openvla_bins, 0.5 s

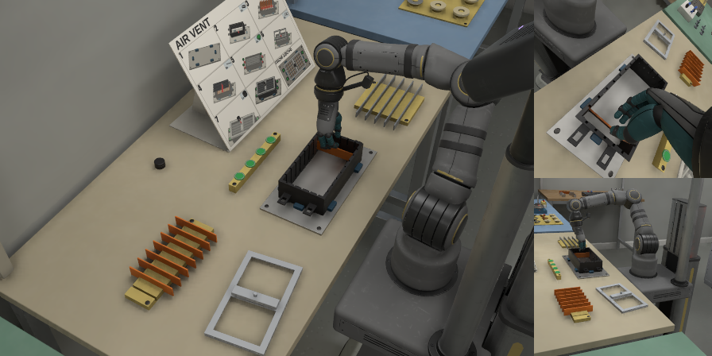R 159 -91 1469, 31 43 85, -45 85 -27, 12, tips 12 27 104, 20 51 105, 6 52 105. Base. Camera 1922, -2 -70 -71

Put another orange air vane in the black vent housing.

62 169 82 115 117 137 41 128 128 128 128 128 128 128 128 128 128 128 128
